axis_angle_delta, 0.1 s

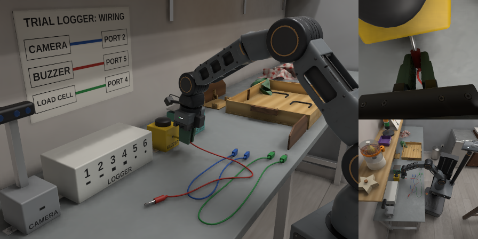R 155 -534 52, 5 -13 -99, -95 -32 0, 12. Base. Camera 753 266 481, -54 -77 -34, -81 58 0

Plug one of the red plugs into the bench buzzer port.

position: 0.1 -0.5 0.0; gripper: 0.0
base: 0.0 0.0 0.0
